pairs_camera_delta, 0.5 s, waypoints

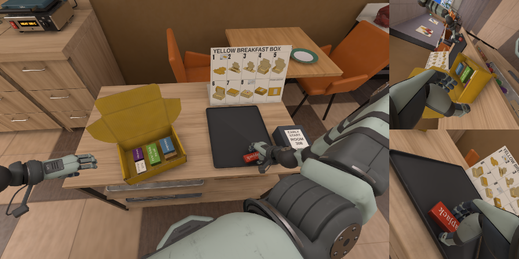R 276 123 731, 0 57 82, -30 -78 55, 46, tips 13 11 105, 18 69 105, 4 69 105, -11 70 102. L -367 135 536, 4 29 95, -89 44 -10, 48, tips 13 -9 105, 18 -69 105, 3 -70 105, -10 -70 102. Base. Head -25 55. Camera 1430, 0 -57 -82

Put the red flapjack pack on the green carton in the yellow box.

R: position x=+0 y=+0 z=+0 grip=-29 thumb thumb_x=+0 thumb_y=+9 thumb_z=-1 index index_x=+0 index_y=-10 index_z=-1 middle middle_x=+0 middle_y=-8 middle_z=-1 ring ring_x=+0 ring_y=-13 ring_z=+0 | L: position x=+0 y=+0 z=+0 thumb thumb_x=+0 thumb_y=+0 thumb_z=+0 index index_x=+0 index_y=+0 index_z=+0 middle middle_x=+0 middle_y=+0 middle_z=+0 ring ring_x=+0 ring_y=+0 ring_z=+0
